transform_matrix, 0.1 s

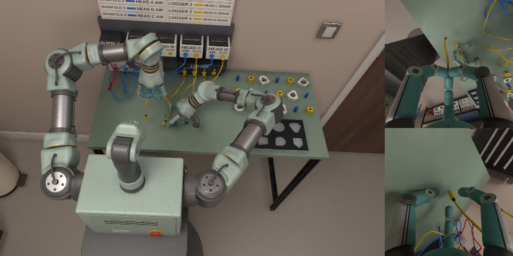R 463 -70 901, -16 64 -75, 3 76 65, 43, tips 0 -29 146, 26 15 146, -26 15 146. L 427 -11 1128, 0 0 -100, 100 0 0, 0, tips 0 7 134, 7 -5 134, -7 -5 134. Base. Camera -284 -134 2035, 53 -3 -85, 2 -100 5
right matrix: -0.987 0.034 -0.156 0.463 -0.076 0.762 0.643 -0.070 0.141 0.647 -0.749 0.901; gripper: 0.043; thumb: 0.000 -0.029 0.146; index: 0.026 0.015 0.146; middle: -0.026 0.015 0.146
left matrix: 0.005 1.000 -0.002 0.427 1.000 -0.005 0.000 -0.011 0.000 -0.002 -1.000 1.128; gripper: 0.000; thumb: 0.000 0.007 0.134; index: 0.007 -0.005 0.134; middle: -0.007 -0.005 0.134
base: 0.000 0.000 0.000

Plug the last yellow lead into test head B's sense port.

right matrix: -0.987 0.024 -0.161 0.463 -0.085 0.767 0.636 -0.044 0.138 0.641 -0.755 0.894; gripper: 0.036; thumb: 0.000 -0.026 0.146; index: 0.021 0.013 0.145; middle: -0.022 0.013 0.145
left matrix: 0.005 1.000 -0.002 0.426 1.000 -0.005 0.001 -0.012 0.001 -0.002 -1.000 1.129; thumb: 0.000 0.002 0.130; index: 0.001 -0.001 0.129; middle: -0.001 -0.001 0.129
